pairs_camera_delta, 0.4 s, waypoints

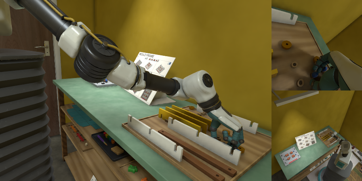R 287 177 588, -5 96 27, 96 12 -26, 24, tips 15 27 124, 23 66 125, 6 66 125, -10 40 66, -22 39 59. Base. Camera 1126, 5 -96 -27

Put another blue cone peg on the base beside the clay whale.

position x=+0 y=+0 z=+0 rotation rx=-0.1 ry=+0.1 rz=-0.3 grip=-10 thumb thumb_x=+0 thumb_y=+5 thumb_z=+0 index index_x=+0 index_y=-4 index_z=+0 middle middle_x=+0 middle_y=-6 middle_z=+0 ring ring_x=+0 ring_y=+0 ring_z=+0 little little_x=+0 little_y=+0 little_z=+0 | base forward=+0 left=+0 turn_left=+0.0
